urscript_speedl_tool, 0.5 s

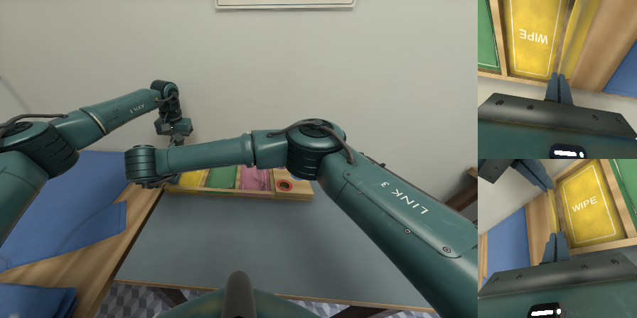R -225 333 373, -23 69 68, 92 38 -7, 2. L -221 335 501, -1 100 3, -100 -2 8, 2. Base. Head 0 37. Camera 400, 0 60 80, 100 0 0

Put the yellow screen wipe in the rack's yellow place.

speedl(in_tool([0.007, 0.058, -0.006, -0.17, 0.00, -0.14]), a=5) # right
rq_move(255) # right
speedl(in_tool([0.001, -0.062, 0.014, -0.08, 0.00, 0.00]), a=5) # left
rq_move(255) # left
set_base([0.000, 0.000, 0.000])
set_head([0.00, 0.00])
